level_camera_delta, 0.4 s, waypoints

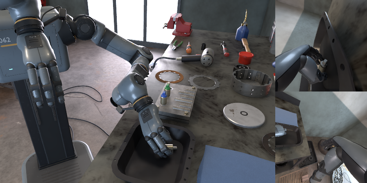R -217 302 508, 0 100 0, 43 0 -90, 96, tips 17 -13 122, 29 106 124, 6 107 125, -18 107 121. L 87 534 534, 62 78 -13, 3 14 99, 37, tips 15 -20 123, 26 -74 124, 6 -73 125, -13 -41 65. Camera 556, 0 53 85, 100 0 0

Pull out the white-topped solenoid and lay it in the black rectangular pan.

R500500500 L501497501500499503512t503509502i500497500m500496500r500500501
